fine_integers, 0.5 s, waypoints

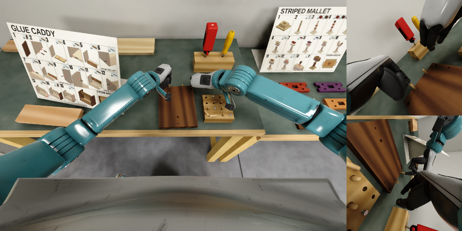R 544 -111 885, 63 -11 -77, 17 99 0, 7, tips 15 31 125, 15 62 125, 7 44 74. L 569 19 862, 28 -19 -94, -89 31 -33, 0, tips 21 -44 80, 18 -47 124, 6 -43 75. Base. Head 0 62. Camera 119 0 1385, 47 0 -88, 0 -100 0
54365,-11088,88505,2106,24376,-753,707,1487,3104,12450,1540,6247,12524,660,4374,7358,56925,1883,86202,-17095,24391,-4930,0,2144,-4399,8023,1763,-4730,12440,611,-4339,7463,0,0,0,-11,10806

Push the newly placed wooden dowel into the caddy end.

54378,-11104,88461,2176,24400,-587,720,1432,3085,12455,1508,6256,12488,655,4377,7317,56773,2086,85813,-17097,24391,-4939,0,2143,-4411,7995,1689,-4696,12400,597,-4275,7473,-16,-6,0,-16,10799
